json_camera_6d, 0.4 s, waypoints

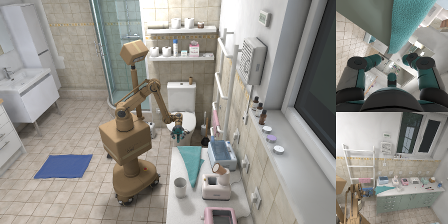R 83 219 1795, -6 77 -63, -6 -64 -77, 50, tips 0 -36 120, 30 18 119, -31 18 119. Camera 1164, -4 -84 -54
{"arm": {"position": [0.083, 0.219, 1.795], "rotation": [0.997, 0.006, -0.081, -0.059, -0.637, -0.769], "gripper": 0.050, "thumb": [0.000, -0.036, 0.120], "index": [0.030, 0.018, 0.119], "middle": [-0.031, 0.018, 0.119]}}

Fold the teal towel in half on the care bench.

{"arm": {"position": [0.084, 0.238, 1.807], "rotation": [0.997, 0.006, -0.081, -0.059, -0.637, -0.769], "gripper": 0.050, "thumb": [0.000, -0.035, 0.119], "index": [0.031, 0.017, 0.119], "middle": [-0.031, 0.017, 0.119]}}
